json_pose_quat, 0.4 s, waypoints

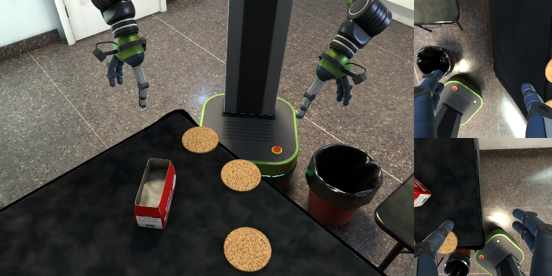R 569 -340 139, 13 -13 -98, -66 -75 1, 100, tips 0 -59 146, 12 58 147, -12 58 147. L 535 158 102, 13 -2 -99, 58 -81 9, 126, tips 0 75 145, 12 -74 147, -12 -74 147. Camera 1260 -64 704, -69 -8 -72, -10 99 0
{"right": {"position": [0.569, -0.340, 0.139], "rotation": [0.036, 0.932, -0.351, 0.084], "gripper": 0.100, "thumb": [0.000, -0.059, 0.146], "index": [0.012, 0.058, 0.147], "middle": [-0.012, 0.058, 0.147]}, "left": {"position": [0.535, 0.158, 0.102], "rotation": [0.028, 0.950, 0.306, 0.059], "gripper": 0.126, "thumb": [0.000, 0.075, 0.145], "index": [0.012, -0.074, 0.147], "middle": [-0.012, -0.074, 0.147]}}

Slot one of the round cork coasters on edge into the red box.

{"right": {"position": [0.582, -0.259, 0.131], "rotation": [0.151, 0.893, -0.364, 0.219], "gripper": 0.069, "thumb": [0.000, -0.044, 0.146], "index": [0.012, 0.043, 0.147], "middle": [-0.012, 0.043, 0.147]}, "left": {"position": [0.490, 0.274, 0.101], "rotation": [0.020, 0.897, 0.436, 0.065]}}
